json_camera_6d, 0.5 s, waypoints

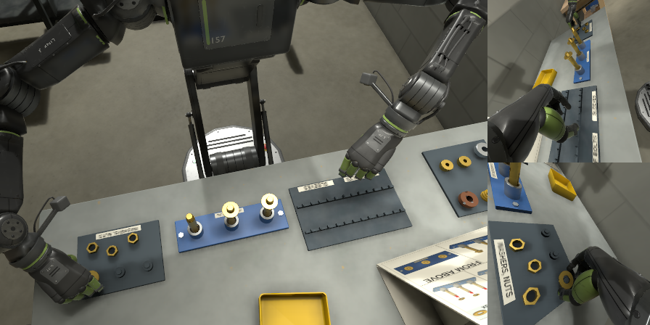R -350 267 718, -1 47 88, 80 54 -28, 24, tips 15 19 125, 15 74 126, 7 43 74, -10 41 66, -22 39 59. L 255 11 748, -1 47 88, 73 -60 33, 19, tips 15 -23 124, 15 -71 125, 6 -43 74, -10 -40 65, -21 -39 60. Base. Camera 786, 1 -47 -88
{"right": {"position": [-0.350, 0.267, 0.718], "rotation": [0.603, -0.701, 0.380, 0.798, 0.536, -0.278], "gripper": 0.024, "thumb": [0.015, 0.019, 0.125], "index": [0.015, 0.074, 0.126], "middle": [0.007, 0.043, 0.074], "ring": [-0.010, 0.041, 0.066], "little": [-0.022, 0.039, 0.059]}, "left": {"position": [0.255, 0.011, 0.748], "rotation": [-0.684, -0.647, 0.338, 0.730, -0.601, 0.327], "gripper": 0.019, "thumb": [0.015, -0.023, 0.124], "index": [0.015, -0.071, 0.125], "middle": [0.006, -0.043, 0.074], "ring": [-0.010, -0.040, 0.065], "little": [-0.021, -0.039, 0.060]}, "base": [0.000, 0.000, 0.000]}

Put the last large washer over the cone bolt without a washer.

{"right": {"position": [-0.350, 0.255, 0.698], "rotation": [0.603, -0.702, 0.380, 0.798, 0.537, -0.274], "gripper": 0.007, "thumb": [0.016, 0.022, 0.124], "index": [0.015, 0.065, 0.126], "middle": [0.007, 0.043, 0.074], "ring": [-0.010, 0.040, 0.065], "little": [-0.022, 0.039, 0.059]}, "left": {"position": [0.255, 0.012, 0.748], "rotation": [-0.684, -0.647, 0.338, 0.730, -0.600, 0.328], "gripper": 0.019, "thumb": [0.015, -0.023, 0.124], "index": [0.015, -0.071, 0.125], "middle": [0.006, -0.044, 0.074], "ring": [-0.010, -0.040, 0.065], "little": [-0.021, -0.039, 0.060]}, "base": [0.000, 0.000, 0.000]}
